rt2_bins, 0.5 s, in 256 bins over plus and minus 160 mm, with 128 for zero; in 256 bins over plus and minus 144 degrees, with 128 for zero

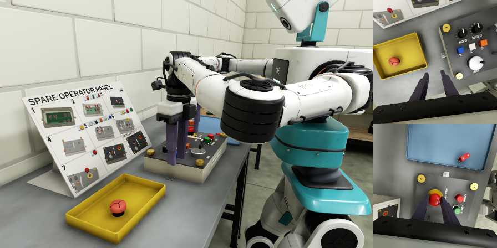R 432 -127 90, 0 0 -100, -97 26 0, 38. L 435 194 108, 1 1 -100, -41 -91 -1, 39. Base. Camera 336 829 407, 11 -95 -30, -99 -13 3

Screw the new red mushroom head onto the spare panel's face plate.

0 128 128 129 128 128 76 254 84 81 125 128 128 113 183 128 128 128
